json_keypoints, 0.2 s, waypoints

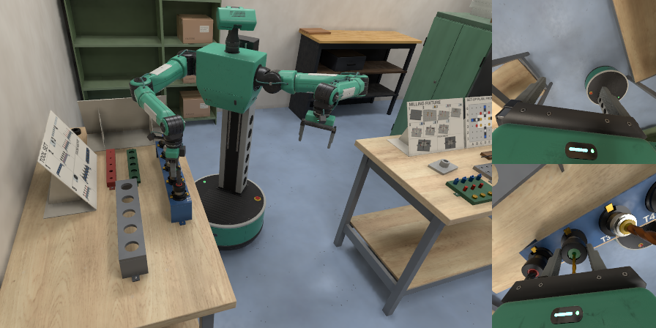R 697 39 154, 0 1 -100, -93 -36 0, 50. L 437 548 306, 0 0 -100, 0 -100 0, 110. Base. Camera 1658 649 960, -79 -25 -56, -36 93 9
{"right": {"points": [697.2, 38.5, 273.7, 729.6, 51.9, 153.8, 664.7, 26.5, 153.7]}, "left": {"points": [437.2, 548.5, 425.7, 437.1, 483.4, 305.8, 437.0, 613.4, 305.7]}, "base": [0.0, 0.0, 0.000]}

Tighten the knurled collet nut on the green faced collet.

{"right": {"points": [697.0, 40.1, 273.7, 725.8, 37.0, 153.5, 666.6, 43.9, 154.0]}, "left": {"points": [437.0, 548.6, 425.6, 437.0, 483.5, 305.7, 436.9, 613.5, 305.6]}, "base": [-0.1, -0.1, 0.000]}
